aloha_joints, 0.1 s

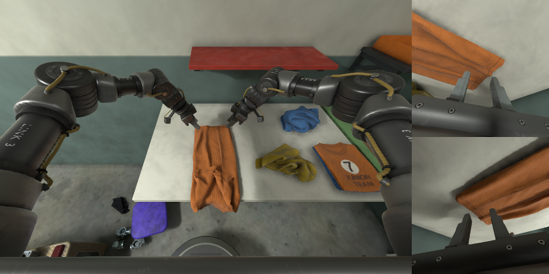R joints 92 22 -107 71 -48 16 71, 669 -119 882, 16 44 -88, -96 29 -2, 36. L joints 95 14 -114 70 -42 16 82, 666 46 879, 16 -44 -88, 95 30 2, 40. Torso joints 698. Base. Head 0 49. Camera 129 0 1391, 66 0 -75, 0 -100 0
[1.651, 0.239, -1.982, 1.225, -0.725, 0.279, 1.430, 0.36, 1.609, 0.391, -1.863, 1.238, -0.845, 0.283, 1.241, 0.33, 0.698, 0.000, 0.000, 0.000, -0.002, 0.850]

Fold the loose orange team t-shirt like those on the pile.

[1.594, 0.182, -1.997, 1.023, -0.672, 0.368, 1.441, 0.32, 1.559, 0.314, -1.868, 1.012, -0.813, 0.375, 1.235, 0.33, 0.699, 0.000, 0.000, 0.000, -0.002, 0.850]
